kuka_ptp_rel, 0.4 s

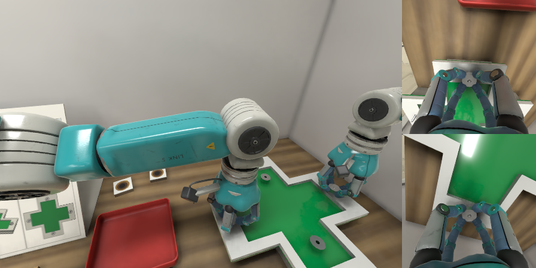R joints 71 24 -93 51 -88 62 -153, 546 -172 68, 0 0 -100, 97 24 0, 19, tips 0 -16 122, 17 0 122, 0 16 122, -15 0 121. L joints 37 12 -53 89 -143 99 150, 376 51 69, 0 0 -100, 7 100 0, 19, tips 0 17 122, 16 0 122, 0 -15 121, -16 0 120. Torso joints 602. Base. Head 22 31. Camera 160 33 399, 79 31 -52, 37 -93 0

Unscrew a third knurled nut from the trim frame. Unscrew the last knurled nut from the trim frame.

R: PTP_REL {A1 0.01, A2 -0.14, A3 0.03, A4 -0.32, A5 0.13, A6 0.05, A7 5.30}
R: GRIP(20.6)
R: SET_thumb({thumb_x 0.0, thumb_y -11.6, thumb_z 5.2})
R: SET_index({index_x 16.6, index_y 0.0, index_z 7.1})
R: SET_middle({middle_x -1.0, middle_y 16.7, middle_z 8.1})
R: SET_ring({ring_x -14.7, ring_y 0.0, ring_z 7.1})
L: PTP_REL {A1 0.83, A2 1.09, A3 -0.94, A4 0.26, A5 1.53, A6 -0.72, A7 -4.82}
L: GRIP(21.2)
L: SET_thumb({thumb_x 0.0, thumb_y 11.8, thumb_z 5.8})
L: SET_index({index_x 15.0, index_y -2.0, index_z 6.4})
L: SET_middle({middle_x 0.0, middle_y -14.0, middle_z 6.3})
L: SET_ring({ring_x -14.7, ring_y -1.0, ring_z 7.2})
